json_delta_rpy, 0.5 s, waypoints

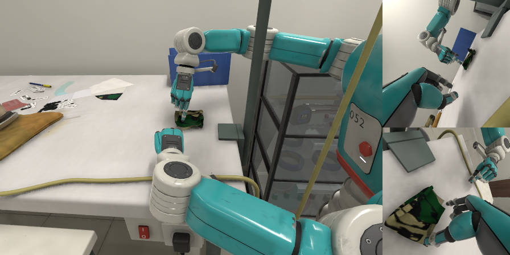R 463 -116 824, 14 -32 -94, 5 95 -31, 43, tips 10 -5 82, 10 67 83, 4 29 49, -7 27 44, -14 26 39. L 475 36 811, 31 -64 -70, 0 74 -67, 3, tips 10 -22 82, 10 -40 83, 4 -29 49, -6 -27 44, -14 -26 39. Camera 398 357 1058, 9 -85 -52, -100 -9 -3

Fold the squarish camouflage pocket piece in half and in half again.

{"right": {"position": {"x": 2.4, "y": 5.2, "z": -16.9}, "rotation": {"roll": -2.0, "pitch": 0.5, "yaw": 2.3}, "grip": 0.66, "thumb": {"thumb_x": 0.1, "thumb_y": 0.5, "thumb_z": 0.0}, "index": {"index_x": 0.0, "index_y": 0.0, "index_z": 0.2}, "middle": {"middle_x": 0.0, "middle_y": 0.0, "middle_z": -0.5}, "ring": {"ring_x": 0.0, "ring_y": 0.1, "ring_z": 0.0}, "little": {"little_x": 0.1, "little_y": 0.0, "little_z": 0.0}}, "left": {"position": {"x": 0.2, "y": 0.2, "z": 0.1}, "thumb": {"thumb_x": 0.1, "thumb_y": 0.0, "thumb_z": 0.0}, "index": {"index_x": -0.3, "index_y": -0.4, "index_z": 0.1}, "middle": {"middle_x": 0.0, "middle_y": 0.1, "middle_z": 0.0}, "little": {"little_x": 0.5, "little_y": 0.5, "little_z": -0.4}}}
